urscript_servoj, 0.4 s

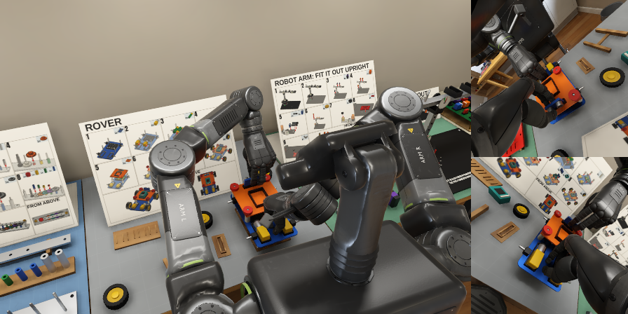R joints 122 18 -99 141 67 -88 117, 329 -10 65, 1 1 -100, 99 15 1, 0, tips 15 36 124, 16 58 126, 6 44 74, -9 40 67, -21 39 60. L joints 110 3 -94 57 132 -110 -118, 478 -8 109, 4 -3 -100, 100 4 4, 10, tips 15 -34 124, 24 -59 125, 6 -58 125, -10 -43 56, -22 -42 51. Torso joints 179. Base. Camera -156 249 758, 73 -23 -64, -30 -95 0
servoj([2.1264, 0.3065, -1.7323, 2.4636, 1.1743, -1.5347, 2.0507]) # right
rq_move(255) # right
set_thumb([0.015, 0.036, 0.124]) # right
set_index([0.016, 0.058, 0.126]) # right
set_middle([0.006, 0.044, 0.074]) # right
set_ring([-0.009, 0.040, 0.067]) # right
set_little([-0.021, 0.039, 0.060]) # right
servoj([1.9248, 0.0497, -1.6390, 0.9923, 2.3015, -1.9167, -2.0571]) # left
rq_move(229) # left
set_thumb([0.015, -0.034, 0.124]) # left
set_index([0.024, -0.059, 0.125]) # left
set_middle([0.006, -0.058, 0.125]) # left
set_ring([-0.010, -0.043, 0.056]) # left
set_little([-0.022, -0.042, 0.051]) # left
set_torso([0.179])
set_base([0.000, 0.000, 0.0000])

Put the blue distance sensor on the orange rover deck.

servoj([2.1187, 0.3018, -1.7450, 2.4657, 1.1666, -1.5355, 2.0559]) # right
rq_move(252) # right
set_thumb([0.015, 0.035, 0.125]) # right
set_index([0.015, 0.059, 0.127]) # right
servoj([1.9308, 0.0495, -1.6329, 0.9942, 2.3042, -1.9206, -2.0500]) # left
rq_move(255) # left
set_thumb([0.017, -0.049, 0.119]) # left
set_index([0.023, -0.051, 0.122]) # left
set_middle([0.006, -0.049, 0.121]) # left
set_ring([-0.010, -0.042, 0.056]) # left
set_little([-0.021, -0.042, 0.051]) # left
set_base([0.000, 0.000, -0.0003])
